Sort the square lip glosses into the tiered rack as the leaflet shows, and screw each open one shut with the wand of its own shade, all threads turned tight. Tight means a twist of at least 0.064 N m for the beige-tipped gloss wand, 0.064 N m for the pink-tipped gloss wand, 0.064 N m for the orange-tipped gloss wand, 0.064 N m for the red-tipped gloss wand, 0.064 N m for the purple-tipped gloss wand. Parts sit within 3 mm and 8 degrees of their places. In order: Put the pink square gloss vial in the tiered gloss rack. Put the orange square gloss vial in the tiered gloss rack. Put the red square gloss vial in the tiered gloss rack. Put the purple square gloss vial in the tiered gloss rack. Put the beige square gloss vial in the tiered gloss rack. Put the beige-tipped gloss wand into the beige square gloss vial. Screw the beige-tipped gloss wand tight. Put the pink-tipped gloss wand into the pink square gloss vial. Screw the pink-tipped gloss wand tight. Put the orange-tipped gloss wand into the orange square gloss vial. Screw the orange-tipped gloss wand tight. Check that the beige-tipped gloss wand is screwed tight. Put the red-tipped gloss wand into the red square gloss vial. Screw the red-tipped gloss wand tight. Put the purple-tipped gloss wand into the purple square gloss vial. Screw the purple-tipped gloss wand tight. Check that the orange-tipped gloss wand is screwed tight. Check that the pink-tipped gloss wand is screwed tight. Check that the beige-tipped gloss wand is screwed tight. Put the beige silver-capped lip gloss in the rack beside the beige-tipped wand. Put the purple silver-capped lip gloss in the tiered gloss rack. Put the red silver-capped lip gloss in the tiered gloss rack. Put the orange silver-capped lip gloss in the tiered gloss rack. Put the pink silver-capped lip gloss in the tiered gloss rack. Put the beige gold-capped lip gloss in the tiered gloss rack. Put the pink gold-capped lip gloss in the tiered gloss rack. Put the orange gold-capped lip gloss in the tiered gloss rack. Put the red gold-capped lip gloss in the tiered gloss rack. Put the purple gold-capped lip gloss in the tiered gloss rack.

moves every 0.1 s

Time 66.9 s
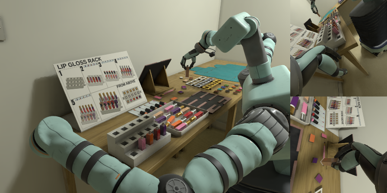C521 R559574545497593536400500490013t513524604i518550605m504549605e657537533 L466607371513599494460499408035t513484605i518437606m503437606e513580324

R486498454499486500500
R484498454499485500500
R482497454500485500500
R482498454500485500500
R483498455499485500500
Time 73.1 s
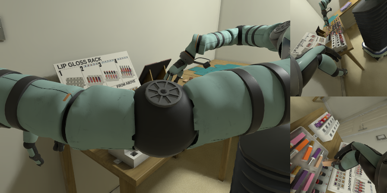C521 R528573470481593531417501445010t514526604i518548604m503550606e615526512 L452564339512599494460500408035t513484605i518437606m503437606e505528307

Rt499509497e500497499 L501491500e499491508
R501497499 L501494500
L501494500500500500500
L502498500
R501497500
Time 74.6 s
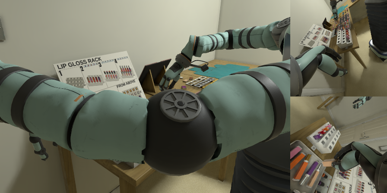C521 R521573450478593528424502435010t513526604i518548604m503550606e599531507 L453563341512599495482497402035t513484605i518437606m503437606e509530299

R484498453500492501500t498510497i499496499m501492496 L504500505500482501500
R484498453500492501500t498511496 L504500505500482501500
R484498454499491500500t498513496i499495498m501491496 L505501505500483502500
R483499456499492500500 L505501505500483502500i500501500m500501500
R481499459t499514496i500494498m501490496 L504500506500483501500
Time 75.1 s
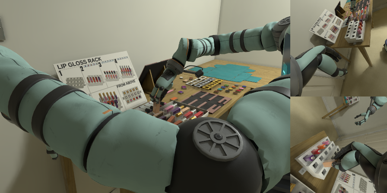C521 R510573424474593524435502424009t512526604i517547604m503550606e577535493 L454565344510599498517496401035t513484605i518437605m503437606e515532289

R479499462500499501500i500495499 L504500505500482501500t500499500
R478499464 L505501505500482502500
R478499465 L505500505500483502500
R478499465 L504500505499483501500
R479500467 L504500506499483501500
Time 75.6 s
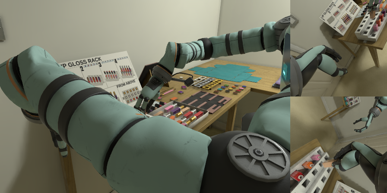C521 R497574403474593525436502423009t512527604i518546604m504550606e561536474 L456566347508600500549496413033t513484605i518438605m503438606e520531282

R481503471 L505501506500483502500
R487509479 L505501505500483502500i500501500m500501500
R494516490 L504500505499483501500
R498521498 L505500506499483501500t500499500
R500522501t499511497i500499499 L505500507499483502500
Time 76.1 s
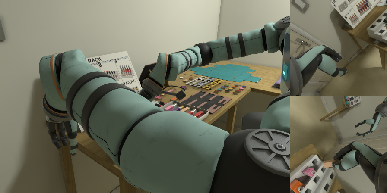C521 R491582393473593524436502423009t512527604i518545604m504551606e557540463 L457568350506600501575496434032t513483605i518439605m503438606e522529279

R501519501t499508498i500501500 L504501506499482502500
R501513501m500490495 L504501505500482502500
R501506501 L504501505500483501500
R502502500t500510497 L504501506499483501500
L505500506499483502500
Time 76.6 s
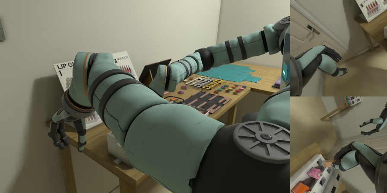C521 R491589393473593524436501423010t513526604i518546604m504550606e559544462 L458569353502600501593498463031t513483605i518439605m503439606e520529281

L504500505499484502500
L503500505500486501500t500499500i500501500m500501500
R501498501 L503499504500490501500
L502499502500495501500
L502499501499498500500
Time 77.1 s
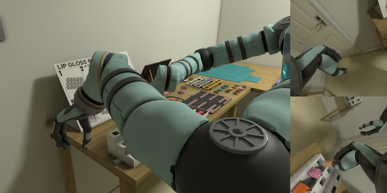C521 R491589393473593524436501423009t513526604i518547604m504550606e559544462 L459570355500600501599500484030t513482605i518440605m503439605e518530284

L502498500
L501498500500500500500
L501498500
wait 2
L502498501
hold
L502498501
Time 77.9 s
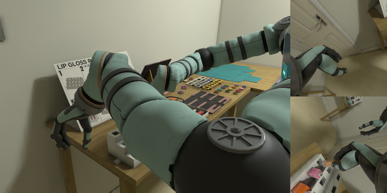C521 R491589393473593524436501423009t513526604i518547604m504550606e559544462 L459570355500600500599500485030t513482605i518440605m503439605e518530284

L502498501
hold
hold
Le499495501
L502498501e497481500
Le496471501
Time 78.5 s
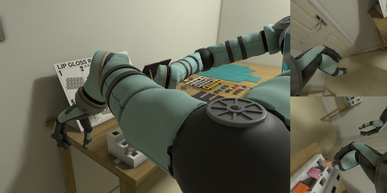C521 R491589393473593524436501423009t513526604i518547604m504550606e559544462 L460570355500600500599500485030t513482605i518440605m503439605e517526284

Le497470502
Le498471503
L501498500e497473505
Le497475506
Le498477507
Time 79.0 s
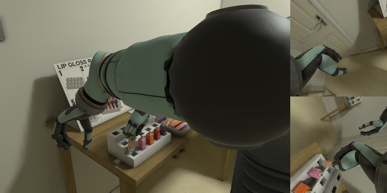C521 R491589393473593524436501423009t513526604i518547604m504550606e558545462 L459571355500600500599500485030t513482605i518440605m503439605e516510286

Re501498499 Le499477508
Le498477509
Re499503500 Le498481509
hold
Rt498510497
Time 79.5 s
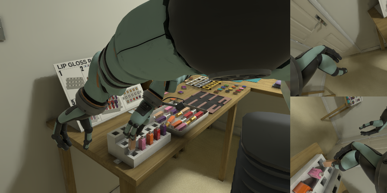C521 R491589393473593524436501423009t513526604i518547604m504550606e559544462 L460570355500600500599500485030t513482605i518440605m503439605e516499289

hold
R502498500
hold
R502498501500499500500
R501498501499498499500
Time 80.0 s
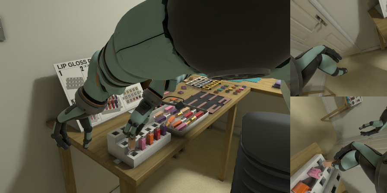C521 R491589393473593524437501422009t513526604i518547604m504550606e559544462 L460570355500600500599500485030t513482605i518440605m503439605e516499289

R501498501498497499500
R502498501498494498500
R503498502498491497500
R503498502497490496500
R502499502496490496500
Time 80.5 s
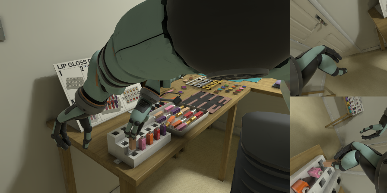C521 R491588393476596516449501414009t513526604i518547604m504550606e559543464 L460570355500600500599500485030t513482605i518440605m503439605e516499289

R502499502496490496500
R502499502497490496500
R502500502498492497500
R502501501498495498500
R502502500
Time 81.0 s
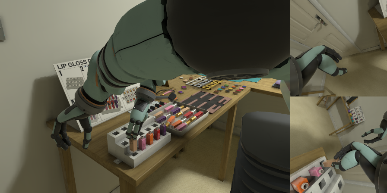C521 R492590394479598508461499408009t513526604i518547604m504550606e559543465 L459570355500600500599500485030t513482605i518440605m503439605e516499289

R502501500
R502500501501500500500
hold
hold
R501500501499502500500
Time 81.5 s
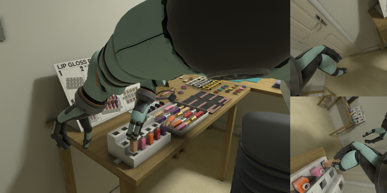C521 R492590394480598508461500408009t513526604i518547604m504550606e559543464 L459570355500600500599500485030t513482605i518440605m503439605e516499289

R502502501499504500500
R502503501499503500500
R502503501
R502503501
R502504501
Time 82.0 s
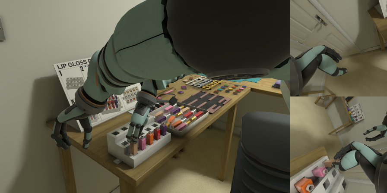C521 R492593394480598508458499409009t513526604i518547604m504550606e560545465 L460570355500600500599500485030t513482605i518440605m503439605e516499289

R502505500
R502506500
R502507501
R502507501t498511496m500490495
R501506500
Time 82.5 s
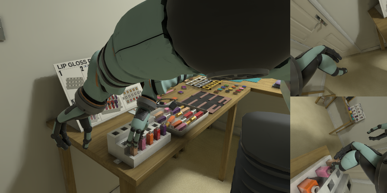C521 R492597394480598508458499409009t513526604i518547604m503550606e561547464 L459570355500600500599500485030t513482605i518440605m503439605e516499289

R501505500t498512496i500499500
hold
Rm501489495
Rt499512496
hold
Ri499499499
Rt499513495i499498499m502489494
R502498501
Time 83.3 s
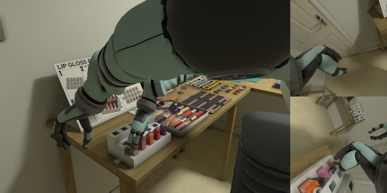C521 R492599394480598508458499409008t513527604i517546604m502550606e561548463 L459570355500600500599500485030t513482605i518440605m503439605e516499289

Rm502488494
hold
Rt498509497i500501500m501490495
Rm500490496
hold
